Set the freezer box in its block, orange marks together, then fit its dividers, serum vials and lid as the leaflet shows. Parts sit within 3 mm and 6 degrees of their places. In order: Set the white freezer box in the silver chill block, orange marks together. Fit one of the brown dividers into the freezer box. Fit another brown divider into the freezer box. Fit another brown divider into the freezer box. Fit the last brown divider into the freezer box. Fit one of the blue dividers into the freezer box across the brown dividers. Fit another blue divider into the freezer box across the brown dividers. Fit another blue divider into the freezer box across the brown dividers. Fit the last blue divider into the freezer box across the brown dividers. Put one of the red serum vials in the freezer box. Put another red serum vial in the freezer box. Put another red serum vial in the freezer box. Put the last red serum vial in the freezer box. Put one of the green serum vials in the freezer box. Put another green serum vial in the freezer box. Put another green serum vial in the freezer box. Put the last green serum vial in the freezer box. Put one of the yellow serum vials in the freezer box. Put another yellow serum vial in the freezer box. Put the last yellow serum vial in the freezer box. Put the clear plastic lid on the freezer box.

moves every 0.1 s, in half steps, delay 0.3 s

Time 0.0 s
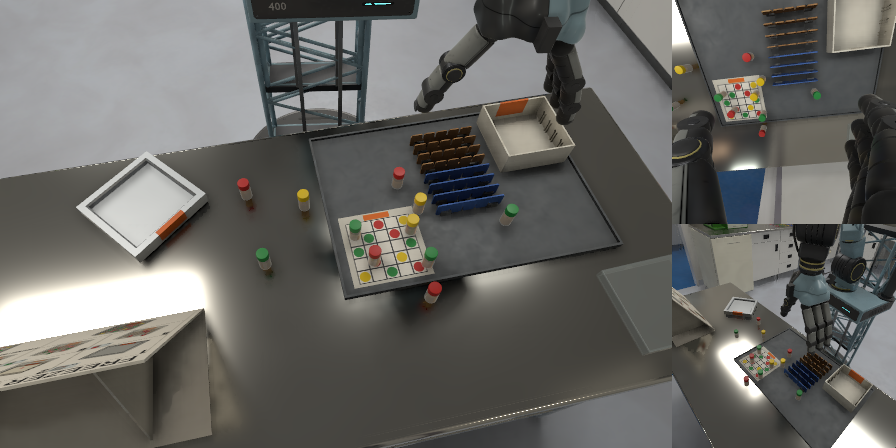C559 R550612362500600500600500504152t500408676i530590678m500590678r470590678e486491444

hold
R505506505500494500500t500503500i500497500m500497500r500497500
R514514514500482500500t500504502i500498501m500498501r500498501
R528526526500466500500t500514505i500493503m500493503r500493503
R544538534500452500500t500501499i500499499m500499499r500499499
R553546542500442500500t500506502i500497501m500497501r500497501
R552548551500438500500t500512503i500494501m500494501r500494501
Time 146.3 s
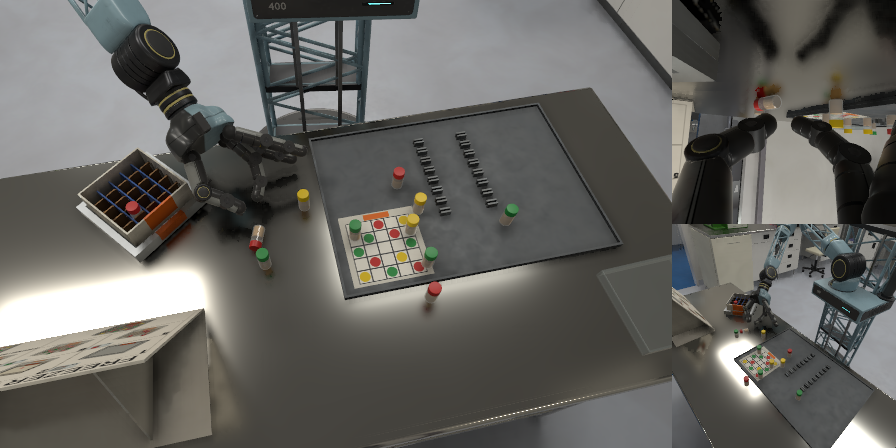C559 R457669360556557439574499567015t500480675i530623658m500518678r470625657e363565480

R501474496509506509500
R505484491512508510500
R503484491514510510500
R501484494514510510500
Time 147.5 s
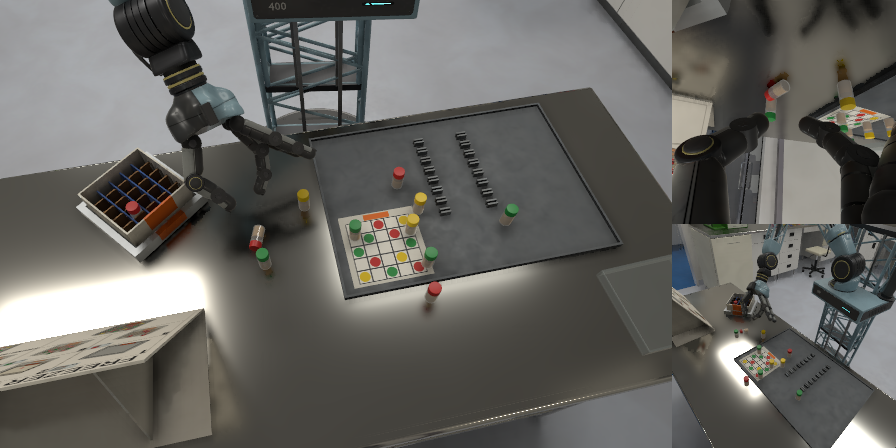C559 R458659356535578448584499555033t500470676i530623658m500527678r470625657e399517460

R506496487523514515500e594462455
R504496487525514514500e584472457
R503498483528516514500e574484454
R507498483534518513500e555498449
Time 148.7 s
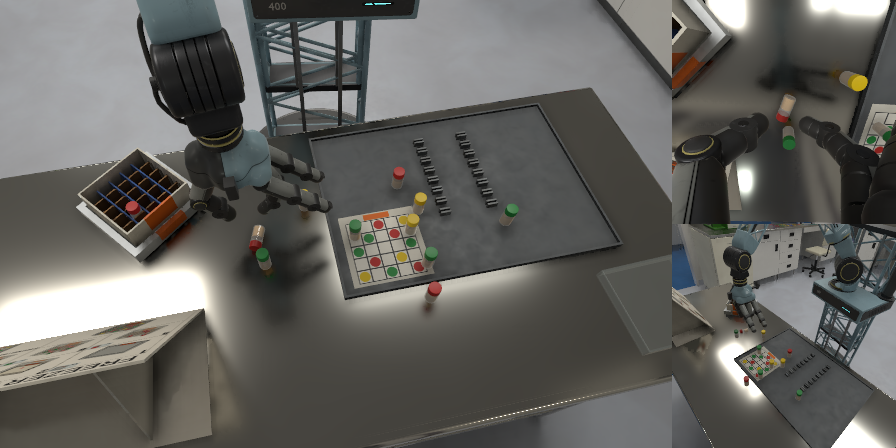C559 R461658347500600506599499517033t500470676i530623658m500527678r470625657e438509424

R503512481540520500500e508578424
R502518488528514500500e503564443
R499528492518508499500
R497530496510504498500
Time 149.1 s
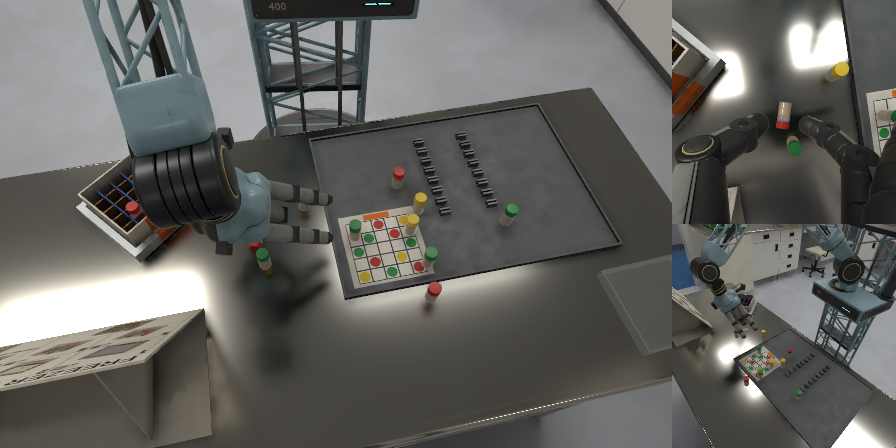C559 R462658342502590543600500496033t500470676i530623658m500527678r470625657e439527403

R498524500
R498514502
hold
hold
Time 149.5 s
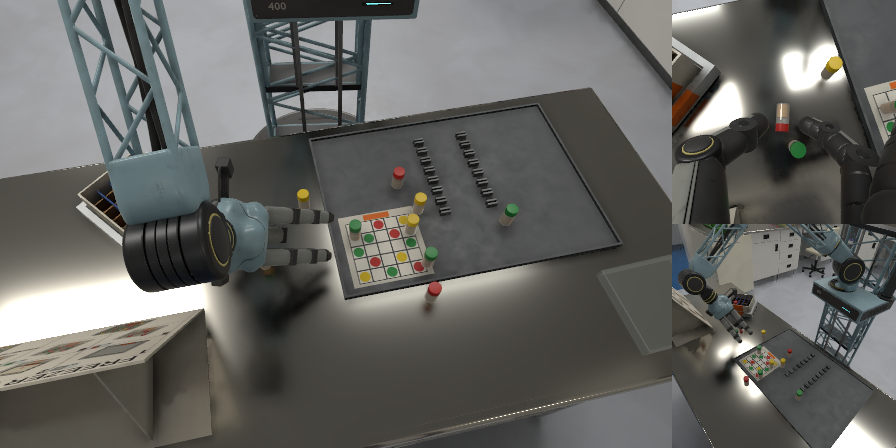C559 R462663340506583556599500489033t500470676i530623658m500527678r470625657e439538393

hold
R502520502500498500500
R503542504500496500500
R503548504
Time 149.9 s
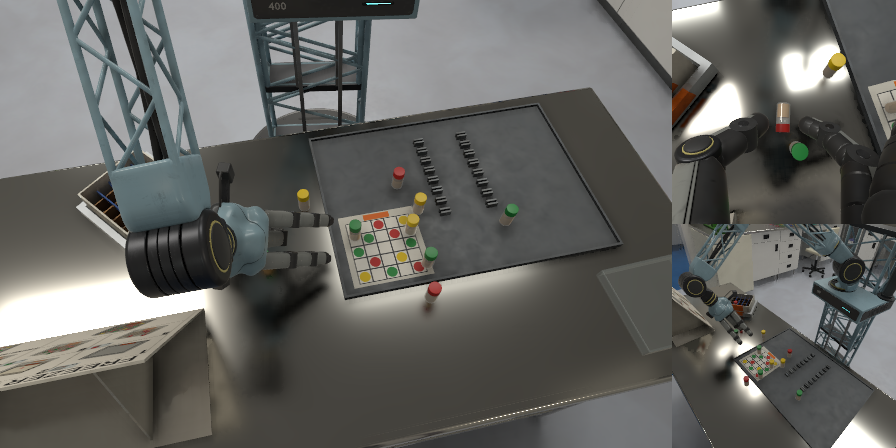C559 R462665340506582556599500489033t500470676i530623658m500527678r470625657e439539393

R500536502
R500524500498498500500
R502518498
R502510498
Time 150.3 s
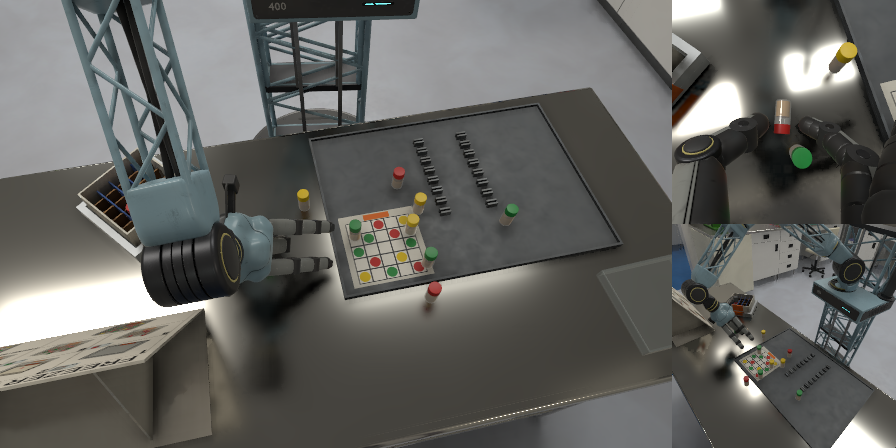C559 R462672341505582557600500491033t500470676i530623658m500527678r470625657e439543390

hold
hold
Rt500502500m500498500
Rt500505500m500495500
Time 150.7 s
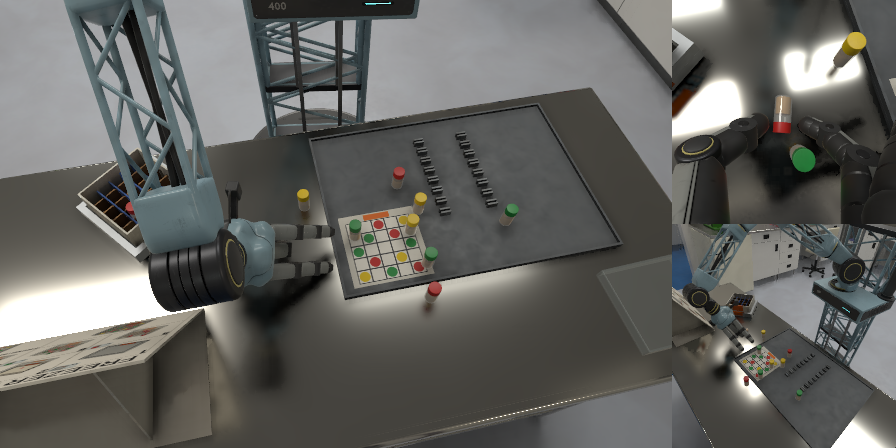C559 R462675341504583556600500492033t500471676i530623658m500527678r470625657e439545389

Rm500495500
Rt500505500m500495500
Rt500505500m500495500
Rt500505500m500495500
Rt500503499i500501499m500496499
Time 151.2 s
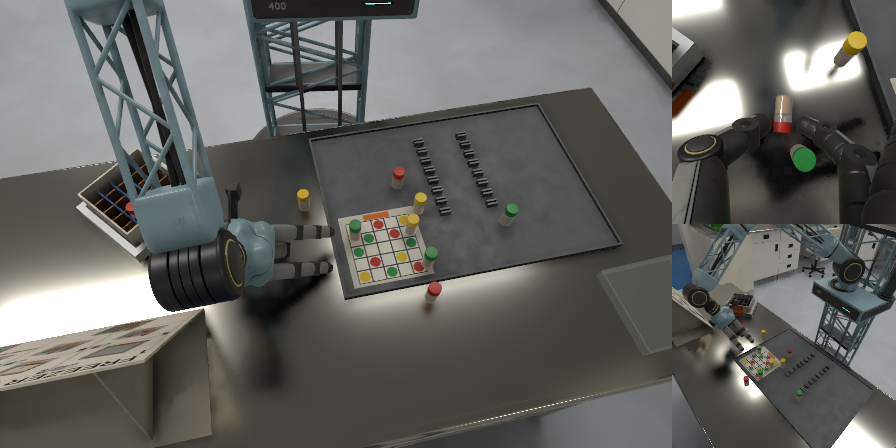C559 R462675341504583556600501492026t500474676i530623658m500523678r470625657e439545389

Rt500510496i500498501m500485494r500497503
Rt500512496i500494505m500483493r500492506
Rt500510497i500491507m500486495r500491508
Rt500507498i500493506m500491497r500492506
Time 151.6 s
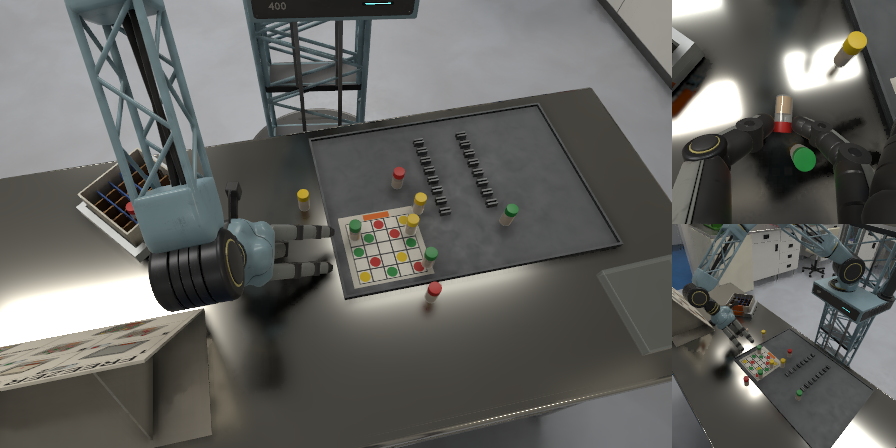C559 R462675341504583556600501492017t500477676i530623659m500518678r470625657e439545389

Rt500505499i500495504m500492498r500492506
Rt500506498i500497502m500491497r500492506
Rt500507498m500489496r500492505
Ri500498501r500492505
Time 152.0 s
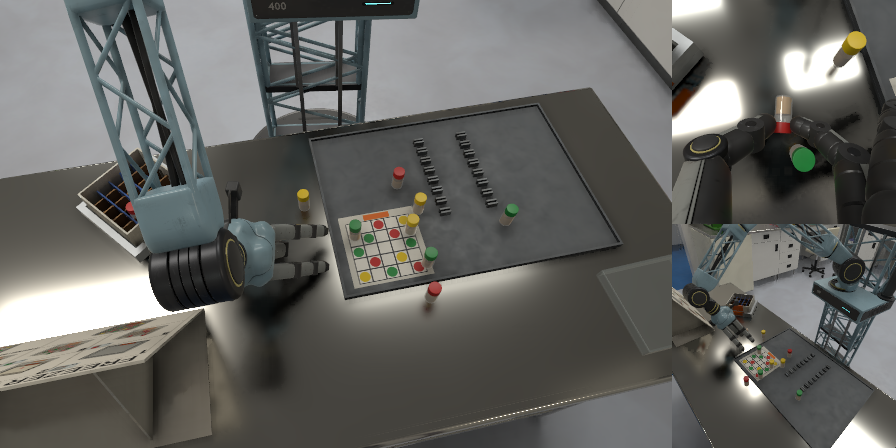C559 R462676341505583556600500492014t500479675i530611668m500517677r470617664e439545389

R498500502t500508497i500498501m500488495r500492505
R498490502i500497502r500492505
R498478502t500507498i500496503m500489496r500492505
R500456502m500490496r500492505
R500440502498500500500t500504499i500499500m500493498r500492505
R499434506490494502500t500503499i500505497m500497499r500494503
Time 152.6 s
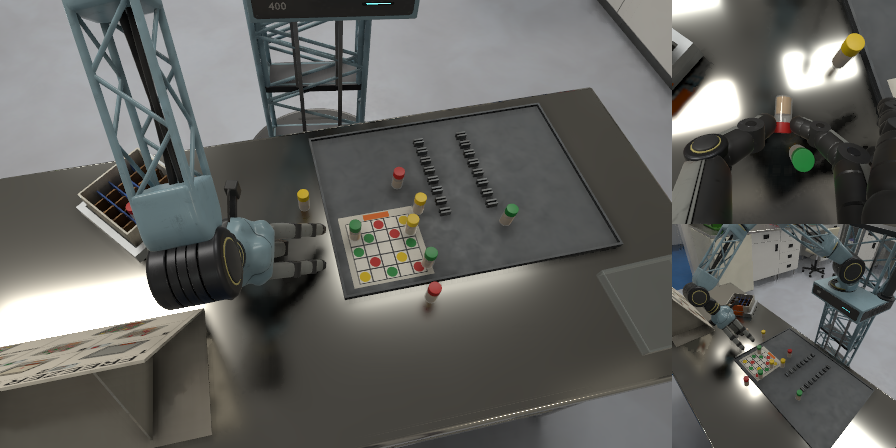C559 R462675341505583556600499492014t500479675i530607671m500516677r470610668e439544389

R498444514478488501500i500508494r500500499
R501464518468484501500t500502499i500511493r500505497
R499484518464482500500i500509493r500508496
R497496519462480500500t500503499m500495498
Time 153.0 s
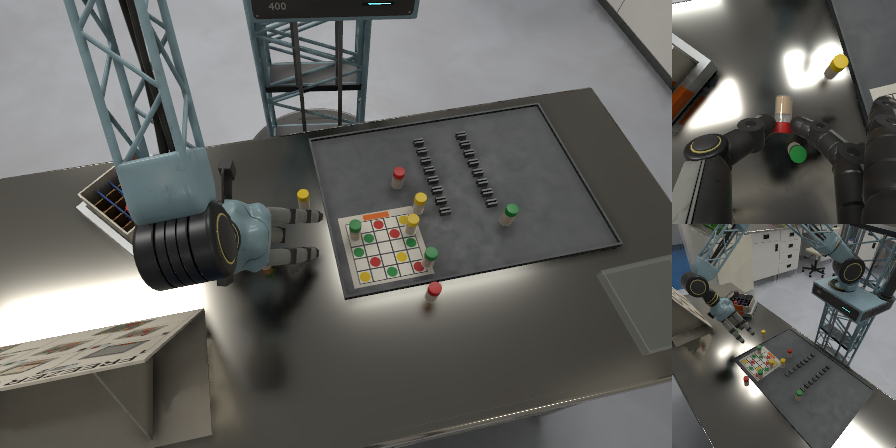C559 R462664341504585553600500493015t500479676i530603673m500517678r470600674e440535395

R497498521461478498500t500504499i500505497m500493498r500501499
R495496521459478494500t500506498i500502498m500491497r500497502
R493498519458480492500t500507498i500501499m500490497r500495503
R493500519460480492500i500496502m500490496r500493504
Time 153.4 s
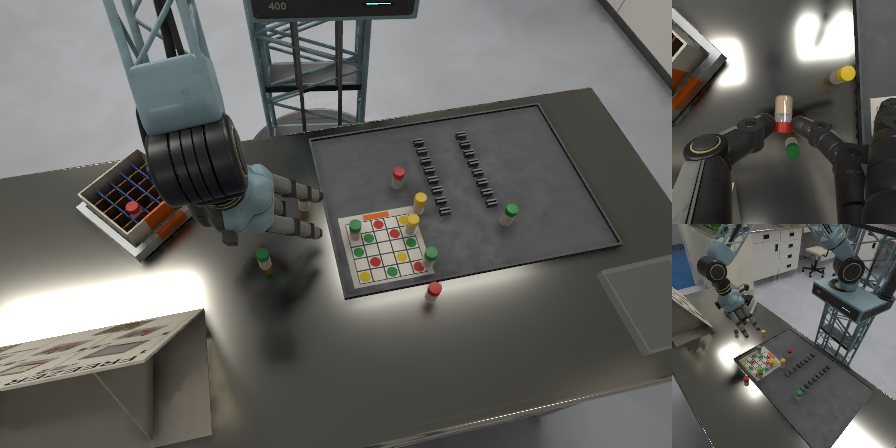C559 R462660345498595530600500506015t500479676i530610669m500517678r470607670e441519410

R495500521460478490500i500492505r500495503
R493500521460478488500t500505498i500492505m500492497r500496502
R491500522462480488500i500492504m500493498r500497501
R491502520466482487500t500504499i500496502r500499500
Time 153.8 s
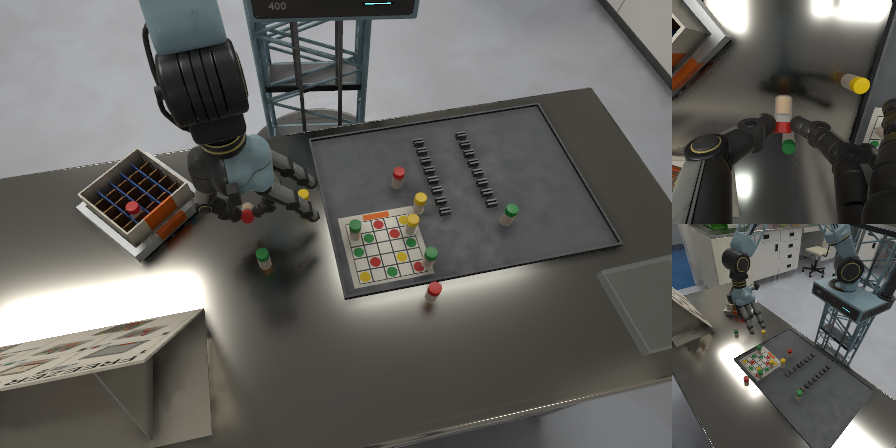C559 R461659348500600501598500522014t500479675i530610668m500517678r470603673e441507425

R495502517468482487500m500494498r500499500
R494502515472484486500i500499500r500501499
R492502515474484486500t500504499i500500499m500495498r500503498
R492502513475486486500t500503499i500503498r500505497
